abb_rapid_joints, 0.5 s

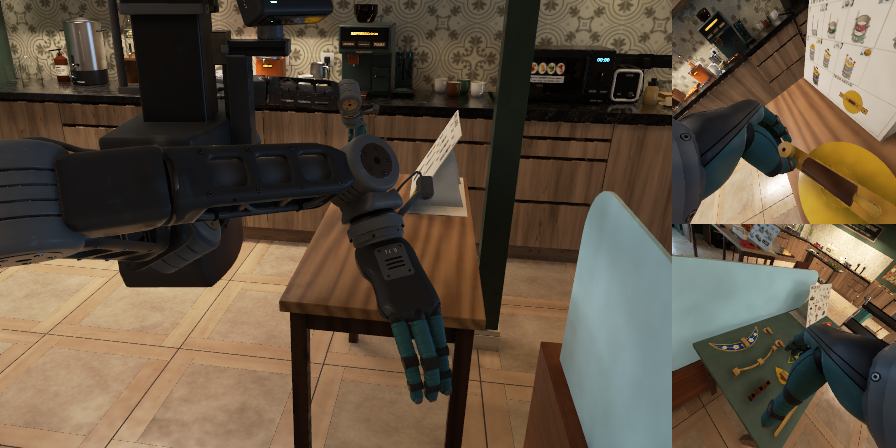R joints 30 118 -15 138 -97 90 -65, 362 -445 1054, 14 5 -99, 26 -96 -1, 96, tips 15 -12 123, 21 106 124, 4 106 125, -13 107 122. L joints 54 112 -60 99 66 -72 75, 349 750 974, 0 0 -100, -21 -98 0, 22, tips 15 -28 125, 24 -65 125, 6 -64 125, -10 -40 65. Torso joints 416. Base. Camera 262 -990 1438, 1 93 -38, 100 -1 0
T_ROB_R: MoveAbsJ [30.3,118.4,-15.4,138.0,-97.2,90.1,-65.2], vmax, fine, tool0;
T_ROB_R: g_MoveTo 96.0;
T_ROB_R: Set_thumb [15.0,-11.9,123.1];
T_ROB_R: Set_index [21.1,105.6,124.2];
T_ROB_R: Set_middle [4.0,106.2,125.3];
T_ROB_R: Set_ring [-12.5,106.7,121.6];
T_ROB_L: MoveAbsJ [53.9,111.7,-59.7,98.6,66.4,-72.1,74.9], vmax, fine, tool0;
T_ROB_L: g_MoveTo 21.8;
T_ROB_L: Set_thumb [15.4,-27.8,124.6];
T_ROB_L: Set_index [23.6,-65.1,125.2];
T_ROB_L: Set_middle [6.1,-64.1,125.1];
T_ROB_L: Set_ring [-9.8,-40.4,65.3];
Set_torso [415.6];
Set_base [0.0,0.0,0.0];

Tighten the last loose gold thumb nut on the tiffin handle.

T_ROB_R: MoveAbsJ [30.4,118.4,-15.4,138.0,-97.2,90.1,-65.3], vmax, fine, tool0;
T_ROB_L: MoveAbsJ [64.0,116.9,-70.5,93.2,95.0,-48.9,10.1], vmax, fine, tool0;
T_ROB_L: g_MoveTo 6.0;
T_ROB_L: Set_thumb [15.0,-39.4,121.8];
T_ROB_L: Set_index [23.0,-59.1,123.8];
T_ROB_L: Set_middle [6.1,-58.7,123.7];
T_ROB_L: Set_ring [-9.8,-40.5,59.5];
Set_base [0.0,0.1,0.0];
